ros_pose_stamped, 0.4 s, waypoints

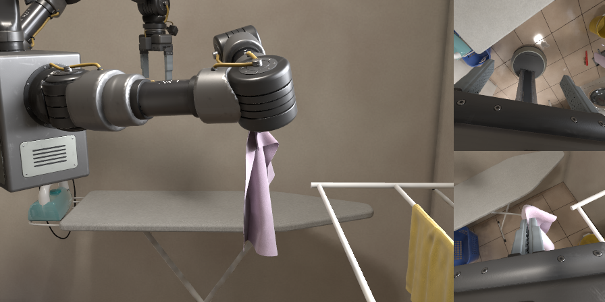R 521 -307 1287, 63 37 -68, 50 -87 0, 2. L 516 110 1391, 0 0 -100, 0 -100 0, 110. Camera -356 -1155 1522, 66 72 -24, 74 -68 -1
right_pose: {position: {x: 0.5206, y: -0.3068, z: 1.2868}, orientation: {x: -0.886, y: -0.236, z: -0.385, w: 0.104}}
right_gripper: {position: 0.0023}
left_pose: {position: {x: 0.5160, y: 0.1103, z: 1.3906}, orientation: {x: 1.000, y: 0.000, z: 0.000, w: 0.000}}
left_gripper: {position: 0.1100}

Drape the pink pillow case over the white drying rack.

right_pose: {position: {x: 0.4633, y: -0.4022, z: 1.2917}, orientation: {x: -0.896, y: -0.214, z: -0.378, w: 0.093}}
right_gripper: {position: 0.0000}
left_pose: {position: {x: 0.5160, y: 0.1107, z: 1.3907}, orientation: {x: 1.000, y: 0.001, z: 0.000, w: 0.000}}
